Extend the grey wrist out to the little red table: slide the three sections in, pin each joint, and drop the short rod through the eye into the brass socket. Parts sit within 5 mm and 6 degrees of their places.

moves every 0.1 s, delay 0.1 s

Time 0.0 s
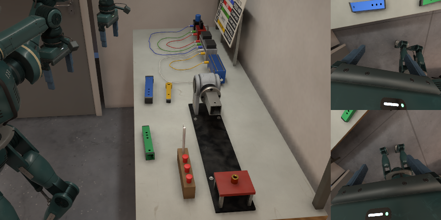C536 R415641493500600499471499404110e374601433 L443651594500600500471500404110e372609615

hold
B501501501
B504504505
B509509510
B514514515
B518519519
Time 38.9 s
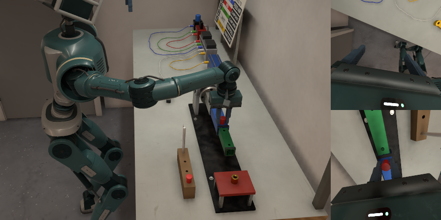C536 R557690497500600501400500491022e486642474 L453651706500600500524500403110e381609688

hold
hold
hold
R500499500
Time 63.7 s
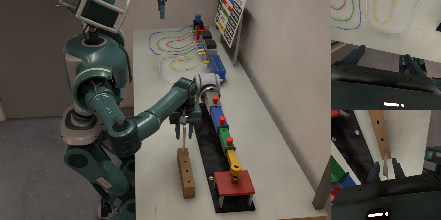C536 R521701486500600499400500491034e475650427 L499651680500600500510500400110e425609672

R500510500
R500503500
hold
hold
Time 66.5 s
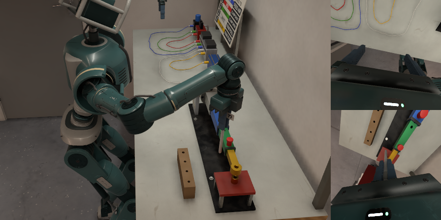C536 R550663456500600500575500566009e483636435 L499651680500600500510500400110e425609672

R524488476500543500500
R524491476499539500500
R518499482499524500500
R510508490
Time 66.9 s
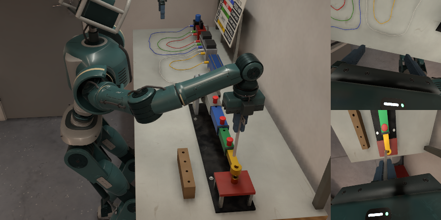C536 R560659446500600501599500512009e490632441 L499651680500600500510500400110e425609672

R504508496499501499500
hold
hold
hold
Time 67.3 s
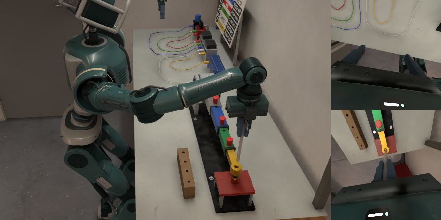C536 R562661445500600500600500509009e491632442 L499651680500600500510500400110e425609672

hold
R499505499
R498511498
R499514498
R499514499
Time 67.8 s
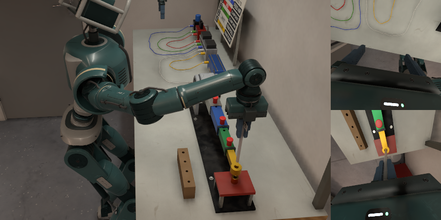C536 R561663445500600500600500509009e491633441 L499651680500600500510500400110e425609672

R499514500
R500514500
R500516500
R500518500
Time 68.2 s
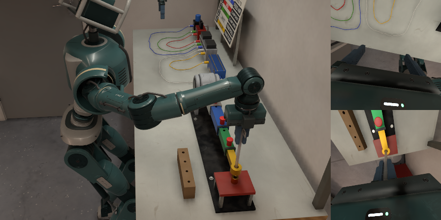C536 R561669444500600500600500509009e490636439 L499651680500600500510500400110e425609672

R500518500
R500518500
R500518500
R500518500e497503497
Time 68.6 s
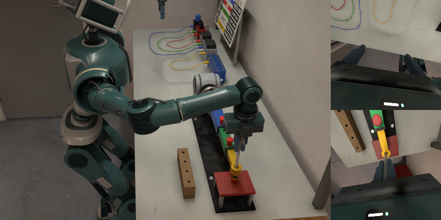C536 R561677444500600500600500509009e489639437 L499651680500600500510500400110e425609672

R500516500
R499513501501500501500
R499508501
hold
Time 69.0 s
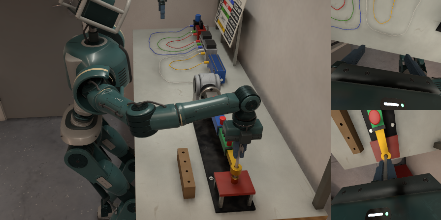C536 R562683444501600499600499509009e488641436 L499651680500600500510500400110e425609672

hold
hold
R499499502501500501525
hold
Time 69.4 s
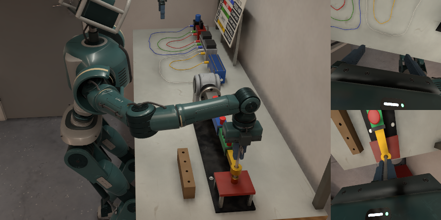C536 R561684444501600499600499509010e488641436 L499651680500600500510500400110e425609672

hold
hold
R500500499
hold
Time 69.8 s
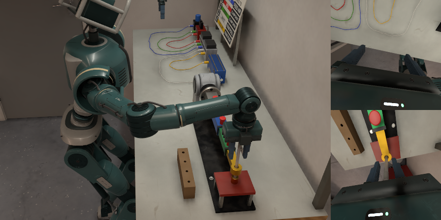C536 R561684444500600500600500509034e488641436 L499651680500600500510500400110e425609672

R500497500
R500490500
R501478500
R500465500
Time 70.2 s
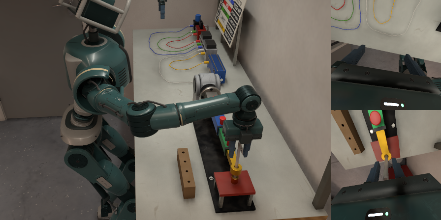C536 R561681444500600500600500509034e488641437 L499651680500600500510500400110e425609672

R496459500
R489459500
R477468498
R462482496
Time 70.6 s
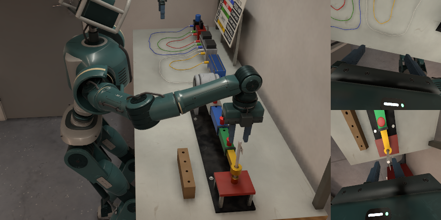C536 R558665444500600500600500509034e488635439 L499651680500600500510500400110e425609672

R453492495
R453495495e463511478
R461496497e468505484
R473498498e478500491
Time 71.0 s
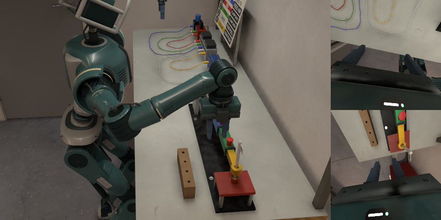C536 R540661442501600500600499509034e475638430 L499651680500600500510500400110e425609672

R484499499e486499495
hold
hold
hold
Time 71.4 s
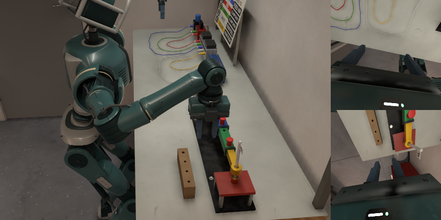C536 R534660442500600500600500509034e468638427 L499651680500600500510500400110e425609672

R500500500
hold
hold
hold
